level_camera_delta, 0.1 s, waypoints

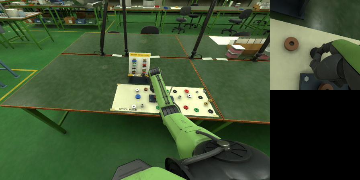R 141 623 525, -15 91 -38, 53 40 75, 0, tips 33 78 95, 28 112 121, 5 40 64, -9 38 59. Base. Head -18 48. Camera 663, 0 74 67, 100 0 0

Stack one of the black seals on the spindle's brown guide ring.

R484502490499486500500t501500500i501497501m500501501r500500500 B500500500 E501499
